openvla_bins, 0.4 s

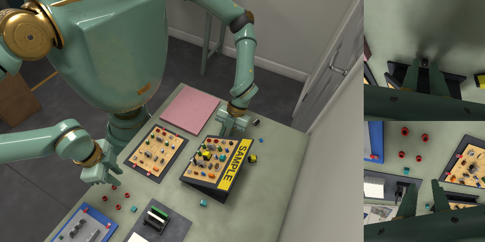R -188 163 712, 33 59 74, 1 -78 62, 26. L 158 73 914, -23 84 49, 86 41 -30, 19. Base. Camera 1585, 1 -62 -79

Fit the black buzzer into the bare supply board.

128 128 128 128 128 128 60 127 130 128 128 128 128 45 128 128 128
